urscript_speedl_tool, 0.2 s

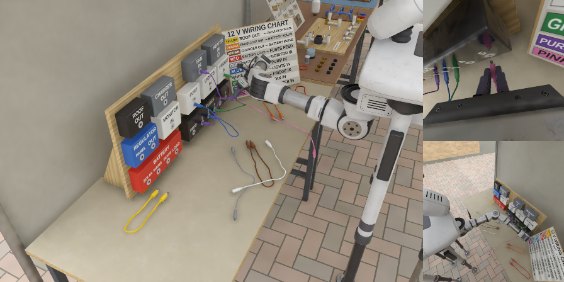R 63 985 1625, -62 78 -3, 43 37 82, 12. Base. Camera 1051, -3 61 79, 100 4 0

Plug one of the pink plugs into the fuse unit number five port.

speedl(in_tool([0.011, 0.000, 0.001, 0.00, 0.00, 0.00]), a=5)
rq_move(254)
set_base([0.000, 0.000, 0.00])
